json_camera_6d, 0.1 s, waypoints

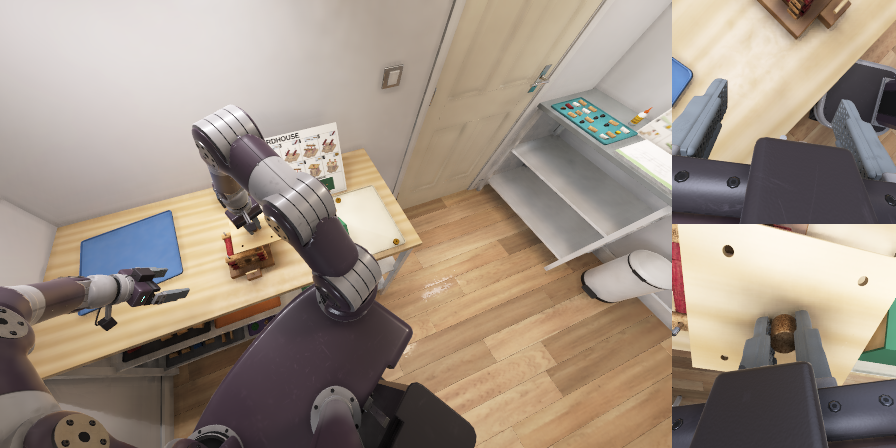R -286 13 835, 1 51 86, 73 -59 35, 21. L -473 169 693, 28 13 95, 81 50 -30, 94. Base. Head -52 59. Camera 890, 0 -52 -85
{"right": {"position": [-0.286, 0.013, 0.835], "rotation": [-0.685, -0.622, 0.379, 0.728, -0.591, 0.347], "gripper": 0.021}, "left": {"position": [-0.473, 0.169, 0.693], "rotation": [0.510, -0.859, -0.034, 0.815, 0.496, -0.301], "gripper": 0.094}, "base": [0.000, 0.000, 0.000], "head": [-0.915, 1.021]}

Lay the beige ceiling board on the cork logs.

{"right": {"position": [-0.340, 0.034, 0.828], "rotation": [-0.657, -0.642, 0.396, 0.754, -0.558, 0.346], "gripper": 0.011}, "left": {"position": [-0.473, 0.169, 0.693], "rotation": [0.506, -0.862, -0.026, 0.818, 0.489, -0.302], "gripper": 0.094}, "base": [0.000, 0.000, 0.000], "head": [-0.906, 1.021]}
